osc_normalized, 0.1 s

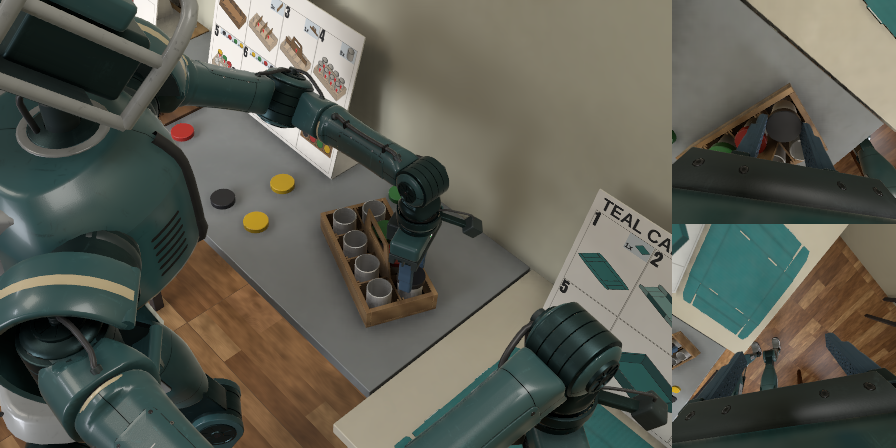R 500 -344 343, 0 0 -100, 0 -100 0, 110. L 470 144 71, 0 0 -100, -51 -86 0, 46. Base. Camera 269 -727 1124, 6 68 -73, 100 -8 1

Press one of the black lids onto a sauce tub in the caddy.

[0.000, 0.000, 0.000, 0.000, 0.000, 0.000, -1.00, 0.000, -0.001, -0.006, 0.000, 0.000, 0.000, 0.30, 0.000, 0.000, 0.000]
